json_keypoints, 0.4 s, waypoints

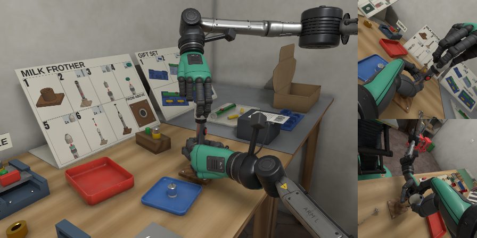R 533 29 177, 0 1 -100, -65 76 0, 24, tips 15 28 124, 24 67 125, 6 68 125, -10 42 56, -22 42 51. L 527 36 90, 63 -75 -17, -77 -64 0, 16, tips 16 -32 124, 24 -62 125, 7 -62 125, -10 -42 56, -22 -41 51. Base. Camera 196 570 383, 56 -75 -34, -81 -59 -2
{"right": {"points": [532.0, 28.5, 297.2, 546.9, 12.4, 177.2, 518.2, 45.9, 177.3], "thumb": [15.1, 28.5, 123.8], "index": [23.8, 67.4, 125.0], "middle": [6.3, 67.8, 125.0], "ring": [-9.8, 42.5, 55.8], "little": [-22.1, 42.2, 51.0]}, "left": {"points": [450.8, 127.0, 110.0, 513.2, 24.9, 89.6, 540.5, 47.9, 89.6], "thumb": [16.0, -31.5, 123.9], "index": [23.9, -62.4, 125.1], "middle": [7.0, -62.2, 124.8], "ring": [-10.0, -42.5, 56.0], "little": [-21.7, -41.3, 50.9]}, "base": [0.0, 0.0, 0.000]}

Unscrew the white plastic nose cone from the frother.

{"right": {"points": [532.7, 29.2, 298.0, 543.5, 19.4, 178.0, 522.8, 40.2, 178.0], "thumb": [16.3, 46.2, 118.5], "index": [22.5, 58.2, 122.7], "middle": [6.1, 60.5, 122.6], "ring": [-9.9, 42.0, 56.3], "little": [-21.7, 42.2, 51.0]}, "left": {"points": [451.1, 126.6, 109.3, 518.8, 29.1, 89.0, 535.1, 42.6, 89.0], "thumb": [21.1, -66.6, 106.9], "index": [20.7, -43.5, 117.3], "middle": [5.3, -44.0, 116.0], "ring": [-10.3, -41.9, 56.3], "little": [-21.1, -40.8, 51.2]}}
